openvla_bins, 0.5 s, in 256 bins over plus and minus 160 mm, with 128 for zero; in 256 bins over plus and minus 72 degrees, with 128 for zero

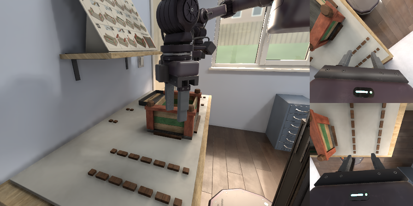R 239 -180 843, 3 94 34, 29 -34 90, 60. L 51 19 358, 3 94 34, 30 32 -90, 60. Camera 323, -3 -94 -34

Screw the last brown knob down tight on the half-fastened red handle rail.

128 128 128 128 128 128 139 121 132 115 128 121 126 139
